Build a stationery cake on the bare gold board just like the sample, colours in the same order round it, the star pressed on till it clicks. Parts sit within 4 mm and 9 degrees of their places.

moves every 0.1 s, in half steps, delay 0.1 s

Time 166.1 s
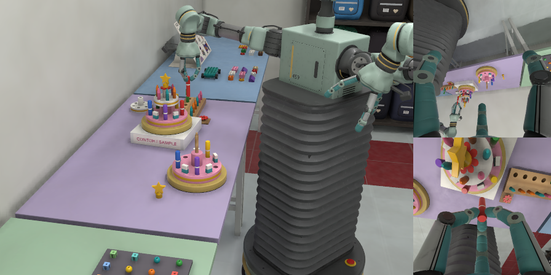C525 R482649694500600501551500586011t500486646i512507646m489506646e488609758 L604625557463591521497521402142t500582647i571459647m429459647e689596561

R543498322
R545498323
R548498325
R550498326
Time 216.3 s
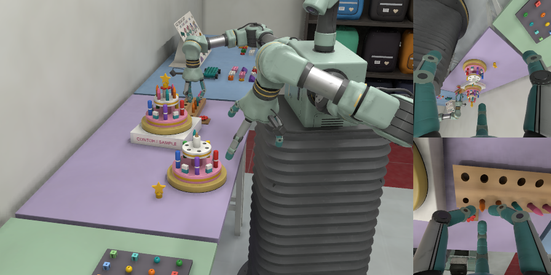C525 R484687744500600500558500581026t500479647i518510646m482511646e553618754 L526625512480591537446521419142t500582647i571459647m429459647e601596470

hold
R504512501
R504526503
R504534503
R504534503
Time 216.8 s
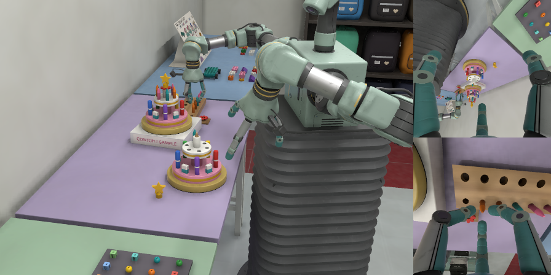C525 R484691744500600500558500581026t500479647i518510646m482511646e553619753 L526625512480591537446521419142t500582647i571459647m429459647e601596470

R502528500
R502522500
hold
R502504500
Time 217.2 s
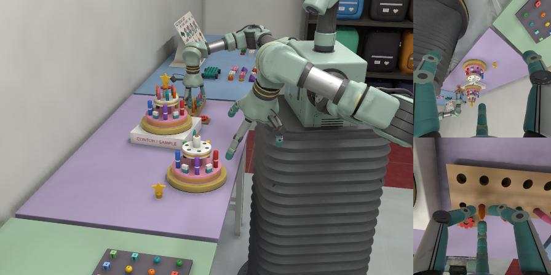C525 R484695745500600500558500581026t500479647i518510646m482511646e552620753 L526625512480591537446521419142t500582647i571459647m429459647e601596470

hold
Rt500504500i497498500m503498500
Rt500505500i496498500m504498500
Rt500505500i496498500m504498500
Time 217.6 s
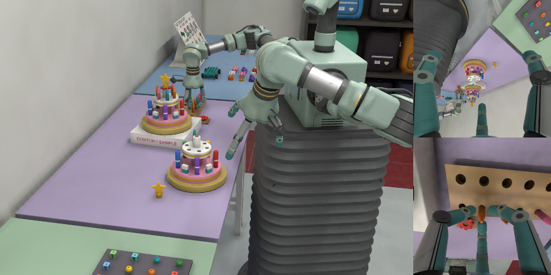C525 R484696745500600500558500581023t500481647i517510647m483510646e552620753 L526625512480591537446521419142t500582647i571459647m429459647e601596470

Rt500505500i496498500m504498500
Rt500505500i496498500m504498500
Rt500505500i496498500m504498500
Rt500505500i496497500m504497500
